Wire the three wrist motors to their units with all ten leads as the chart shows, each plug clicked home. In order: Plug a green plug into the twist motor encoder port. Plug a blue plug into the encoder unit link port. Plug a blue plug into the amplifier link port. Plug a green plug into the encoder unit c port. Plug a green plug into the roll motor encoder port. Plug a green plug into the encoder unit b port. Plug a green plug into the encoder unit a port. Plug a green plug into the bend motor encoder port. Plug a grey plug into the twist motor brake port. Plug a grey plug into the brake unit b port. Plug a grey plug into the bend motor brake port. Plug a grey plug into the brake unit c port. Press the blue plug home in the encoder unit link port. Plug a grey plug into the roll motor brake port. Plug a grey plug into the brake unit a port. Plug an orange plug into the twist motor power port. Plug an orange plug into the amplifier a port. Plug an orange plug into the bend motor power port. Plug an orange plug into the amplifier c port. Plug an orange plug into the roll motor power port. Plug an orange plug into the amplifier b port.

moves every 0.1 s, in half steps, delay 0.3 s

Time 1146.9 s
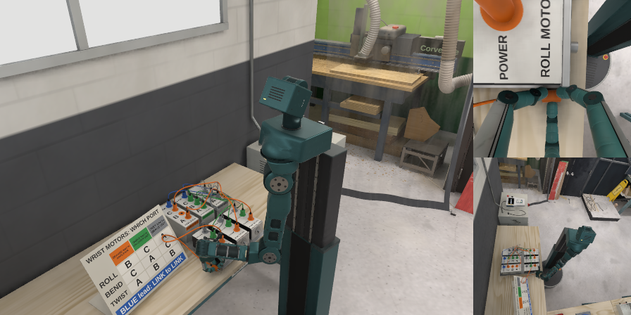C529 R466808555524595521536512407018t500483651i515508651m485509651e525753521

R493500494
R492502492498496501500
R491502493495492504500
R491502493493488505500
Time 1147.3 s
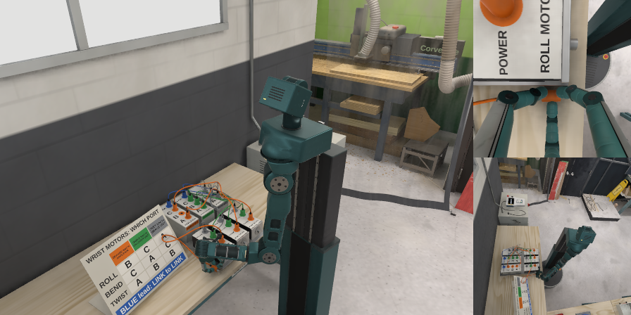C529 R466808555524595521536512407018t500482651i514508652m485509651e524753521

R491502493493488505500
R492502492493484505500
R491502493493482505500
R492502492493480503500
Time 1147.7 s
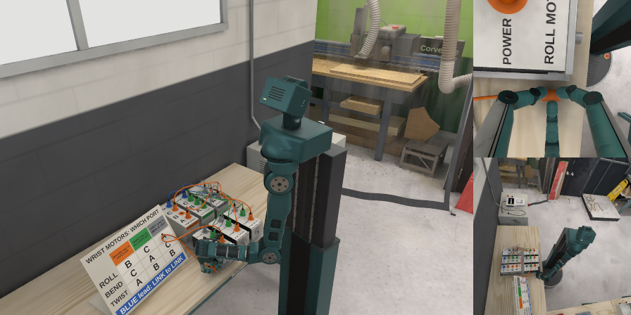C529 R464808553520596520541510409017t500482651i514508651m487508651e525753521

R492502492493480503500
R493502494493480503500
R493502494493482503500
R494502496493482503500
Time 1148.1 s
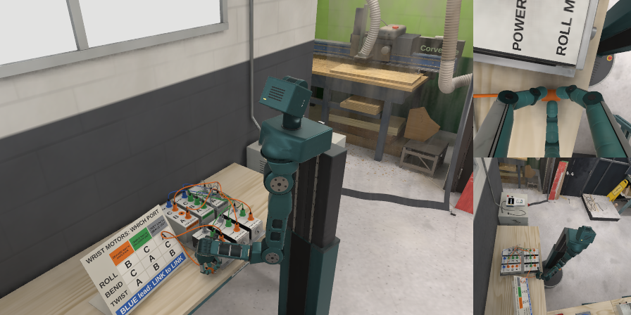C529 R462808551516597518551507414017t500482651i514508651m487508651e528753521

R494502496494482502500t500503498i494497497m504498498
R494502496494484502500t500504498i493496496m505497497
R495502498494484502500t500505498i492496496m506496497
R497502497494482502500i492495496
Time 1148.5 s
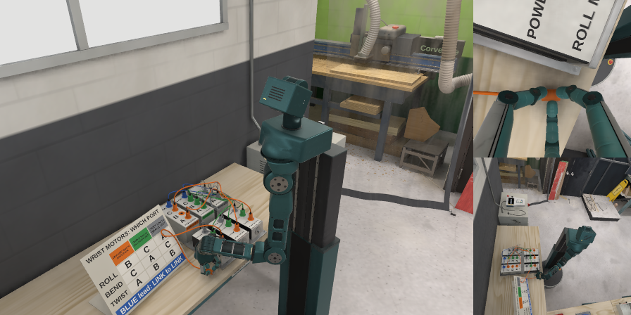C529 R460808550511598514562504422016t500482651i514508651m487508651e530753520

R496504495496480502500
R493504494496480502500t500506498
R493504494496482502500
R496504495496488502500
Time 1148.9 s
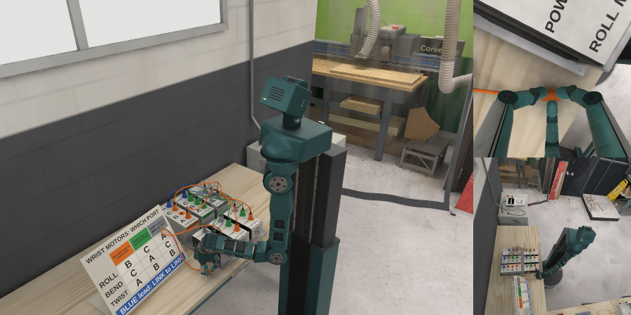C529 R459808549508599512571502430016t500482651i514508651m487508651e532753520

hold
hold
hold
Rt500504497i493496496m505497497
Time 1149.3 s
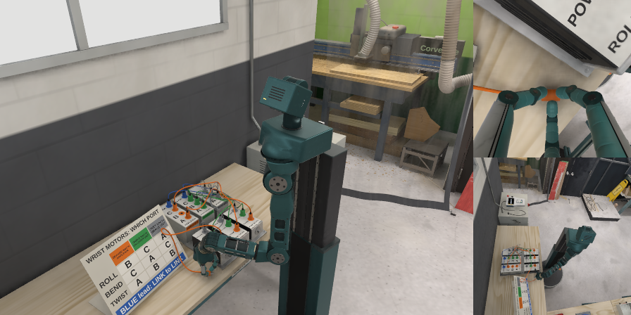C529 R458808548506599511579502439016t500482651i514508651m487508651e533753520

R500508500t500501499i498499498m501499499
R500510500t500492501i507504501m492505502
R500512500t500490502i510506502m489506502
R500512500t500489502i511506502m488507502
R500510500t500493501i506504501
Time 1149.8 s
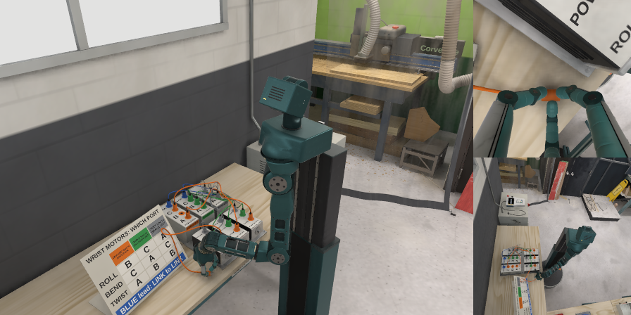C529 R458808548506599510579502439017t500482651i514508651m487508650e534753520

Rt500498500i502501500m498501500
hold
Rt500501500m500500501
hold
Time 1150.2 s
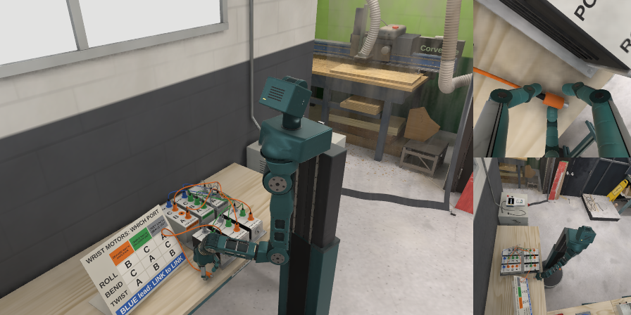C529 R458810548506599510579501439040t500471653i524514652m476514652e534753520

Rt500501500
Rt500501500
Re498510501
Re498520501
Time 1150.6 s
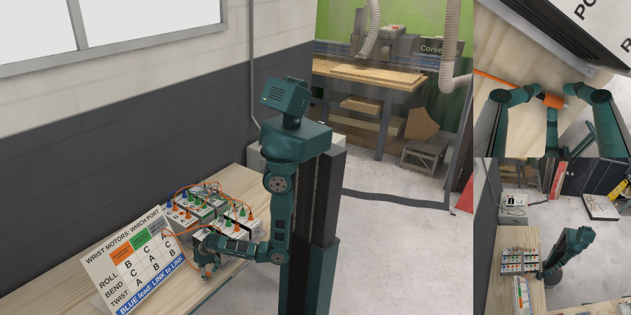C529 R458810548506599510579502439040t500471653i524514652m476514652e534753520

Re498522501
R500502500
hold
hold
